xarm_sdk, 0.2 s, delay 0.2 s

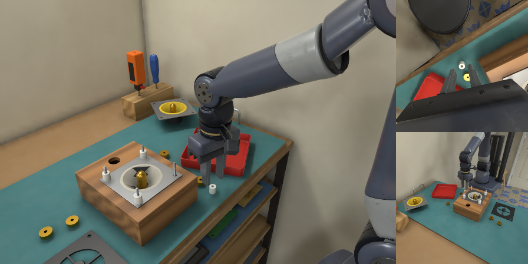R 428 37 61, 0 1 -100, 12 99 0, 30. Camera 67 421 511, 62 -58 -53, -68 -73 0
arm.set_servo_cartesian([428.2, 37.4, 60.9, 179.7, -0.1, 173.3])
arm.set_gripper_position(230)

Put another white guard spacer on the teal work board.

arm.set_servo_cartesian([455.8, 56.6, 143.2, 180.0, -0.1, 178.0])
